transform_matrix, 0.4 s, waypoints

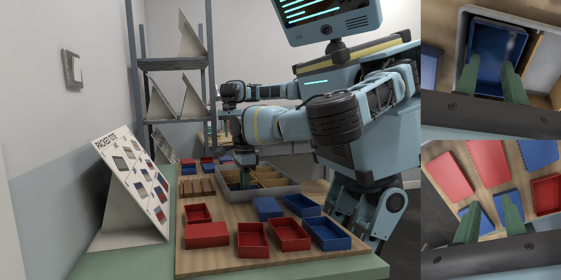R 413 -255 174, 0 0 -100, 99 -14 0, 29. L 438 138 49, 0 -1 -100, 3 -100 1, 30. Base. Camera 610 909 344, -8 -98 -16, -99 9 -5
right matrix: 0.137 0.991 -0.004 0.413 0.991 -0.137 0.000 -0.255 -0.001 -0.004 -1.000 0.174; gripper: 0.029
left matrix: 0.999 0.034 0.002 0.438 0.034 -0.999 -0.006 0.138 0.001 0.006 -1.000 0.049; gripper: 0.030
base: 0.000 0.000 0.000

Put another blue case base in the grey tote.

right matrix: 0.140 0.990 0.000 0.413 0.990 -0.140 0.001 -0.254 0.001 -0.001 -1.000 0.174
left matrix: 0.990 0.142 -0.002 0.428 0.142 -0.990 0.000 0.146 -0.002 0.000 -1.000 0.087
